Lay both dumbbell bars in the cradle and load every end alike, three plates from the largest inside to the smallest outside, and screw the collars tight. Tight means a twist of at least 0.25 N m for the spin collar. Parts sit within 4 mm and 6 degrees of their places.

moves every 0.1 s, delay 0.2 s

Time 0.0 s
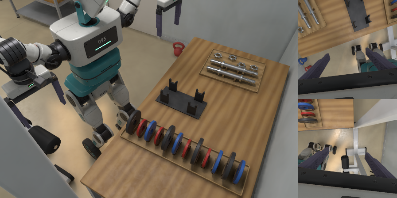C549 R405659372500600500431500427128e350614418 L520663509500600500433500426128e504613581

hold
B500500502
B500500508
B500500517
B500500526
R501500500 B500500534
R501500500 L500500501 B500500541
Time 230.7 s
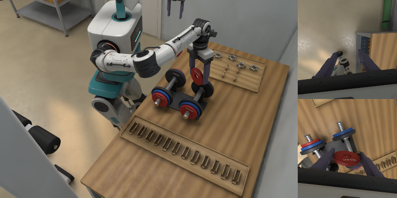C549 R560698457510599489554485417088e497636415 L540708620500600500592500460075e479672652

R531499537497483499500e524503538
R529500537498483499500e521504538
R526502534498483498500e516505535
R520508526498486498500e512507527
R514515518498490499500e509509517
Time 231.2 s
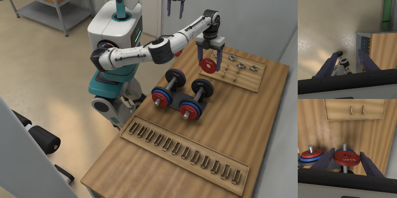C549 R576699478515598489578481441088e510639435 L540708620500600500592500460075e479672652

R508523509499495499500e507511506
R503528503e504513498
R499531498e502513493
R497530496500500500500e502513492
R497530496e502513493
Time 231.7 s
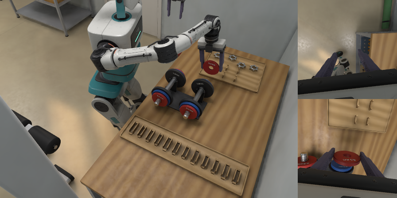C549 R580713483518598489584479449088e513646439 L540708620500600500592500460075e479672652

R498530497e502513495
R499524497e502511497
R499516497e501508497
R499507498e501503498
hold
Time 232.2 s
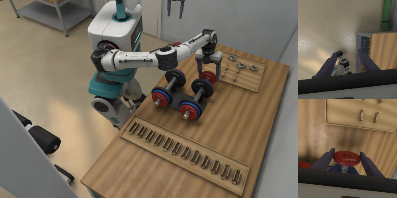C549 R580728481518598489583479449088e514652436 L540708620500600500592500460075e479672652

hold
hold
hold
R500498500
hold
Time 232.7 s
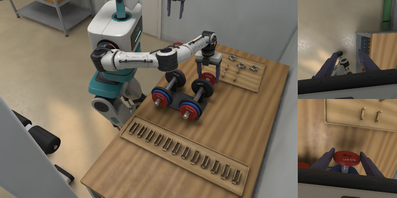C549 R579729481518598489583479449088e514653436 L540708620500600500592500460075e479671652

R499499500
R498499498
R497498497
R497498496
R497498496
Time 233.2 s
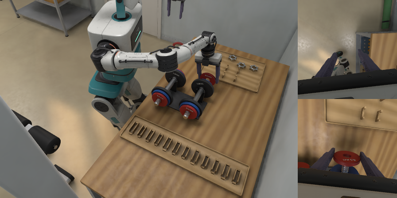C549 R579729480518598489583479449088e514653435 L540708620500600500592500460075e479671652

R497498496
R497497496
R497498495
R496498495
R497498495
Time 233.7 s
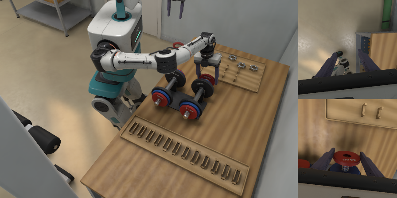C549 R577729477518598489583479449088e513652432 L540708620500600500592500460075e479671652

R498498495
R497499496
R497499496
R497498495
R497498495
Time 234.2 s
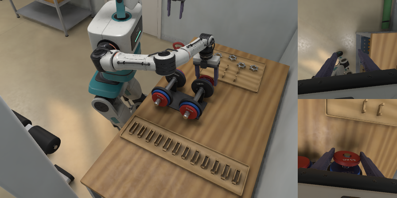C549 R576729475518598489583479449088e512652429 L540708620500600500592500460075e479671652

R497498495
R497498496
R497498496
R496499495
R496499495
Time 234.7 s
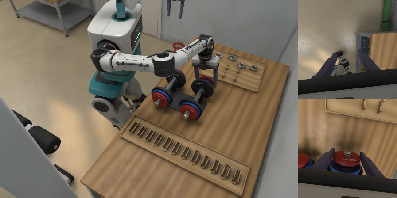C549 R574729472518598489583479449088e511652426 L540708620500600500592500460075e479671652

R497498496
R497498496
R497499496e497496497
R497499496
R497498497
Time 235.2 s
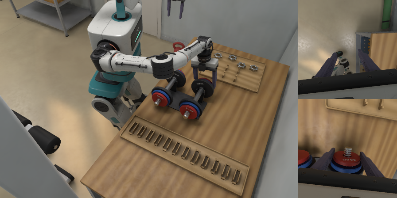C549 R573729470518598489583479449088e509651424 L540708620500600500592500460075e479671652

hold
hold
R499500499500500500514
R499500499500500500513
hold
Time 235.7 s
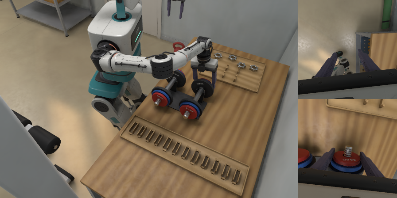C549 R572729469518598489584479449088e509651423 L540708620500600500592500460075e479672652

hold
hold
hold
hold
hold
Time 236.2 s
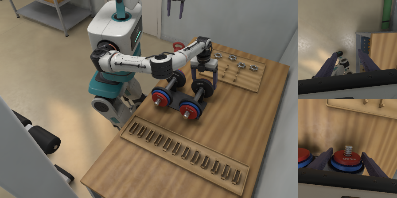C549 R572729469518598489584479449101e509651423 L540708620500600500592500460075e479672652

R500500499
hold
R500500500
hold
hold
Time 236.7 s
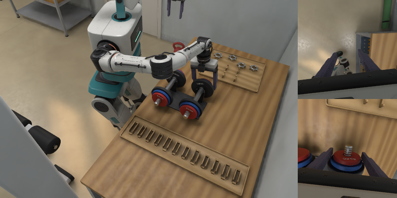C549 R572729469518598489584479449101e508651423 L540708620500600500592500460075e479672652

R499493502
R498486503
R498482504
R497480504
R496473505
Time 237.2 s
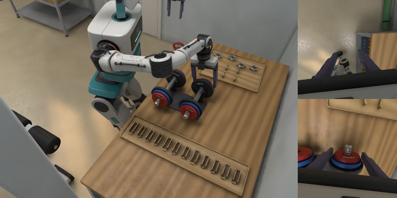C549 R571724470518598489584479449101e508649423 L540708620500600500592500460075e479672652

R496467506500500500474e496482505
R499467504500502500500
R502472501501504499500
R505482499502509498500
R506491496503515496500
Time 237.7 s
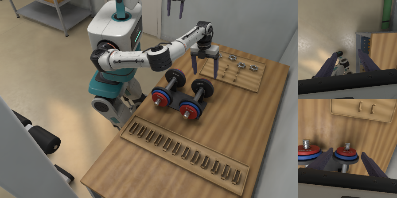C549 R570708472518598490582479447078e506641425 L540708620500600500592500460075e479671652

R508496495504517495500
R509497494504517495500
R510497494504517496500e498496501
R510497494504517496500
R510497495503517495500
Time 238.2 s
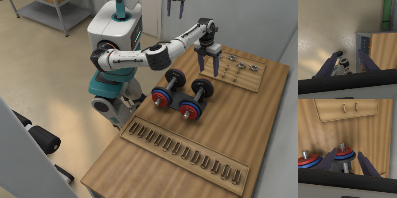C549 R575705469523597490560478423075e505639424 L540708620500600500592500460075e479672652

R510498494503517495500
R511499494504516495500
R511499494504516495500
R511498493504517495500
R511497493504517495500
